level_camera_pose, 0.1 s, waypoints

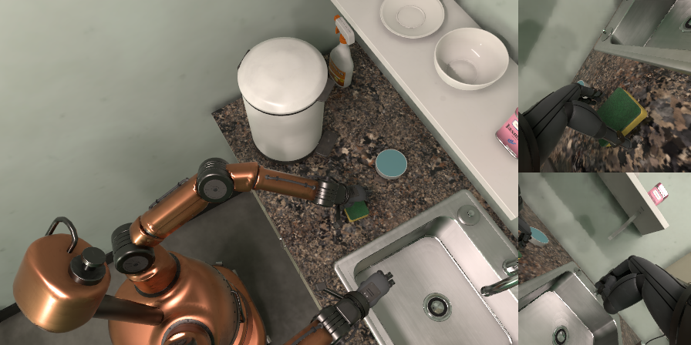R 201 1132 161, 40 87 30, 70 -50 51, 0, tips 18 37 68, 14 41 105, 5 36 62, -9 34 56. L 174 1311 415, 0 100 0, -94 0 -34, 81, tips 13 10 103, 18 -89 104, 3 -89 105, -11 -90 102. Camera 1354, -9 92 38, 100 10 0
R550783290540587530570450551000t500500500i500500500m500500500r500500500 L543828354500600500406500466081t500500500i500500500m500500500r500500500

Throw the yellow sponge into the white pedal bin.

Rm500500501 L544833354500600500406500466081
